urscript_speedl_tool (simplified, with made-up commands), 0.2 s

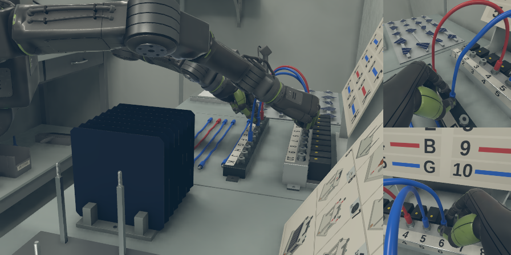R 286 305 999, 31 79 53, 92 -11 -37, 0, tips 17 38 123, 17 57 125, 7 45 62, -11 43 56, -22 42 51. L 181 330 1121, 52 81 -28, -53 4 -85, 0, tips 16 -39 123, 16 -56 126, 7 -45 63, -10 -43 56, -22 -42 51. Base. Camera 391, 1 31 95, 100 -2 0

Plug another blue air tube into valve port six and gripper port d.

right: speedl(in_tool([0.000, 0.000, 0.000, 0.00, 0.00, 0.00]), a=5)
right: rq_move(255)
right: set_thumb([0.000, 0.000, 0.000])
right: set_index([0.000, 0.000, 0.000])
right: set_middle([0.000, 0.000, 0.000])
right: set_ring([0.000, 0.000, 0.000])
right: set_little([0.000, 0.000, 0.000])
left: speedl(in_tool([-0.001, 0.000, 0.001, 0.00, 0.00, 0.00]), a=5)
left: rq_move(254)
left: set_thumb([0.000, 0.000, 0.000])
left: set_index([0.000, 0.000, 0.000])
left: set_middle([0.000, 0.000, 0.000])
left: set_ring([0.000, 0.000, 0.000])
left: set_little([0.000, 0.000, 0.000])
set_base([0.000, 0.000, 0.00])
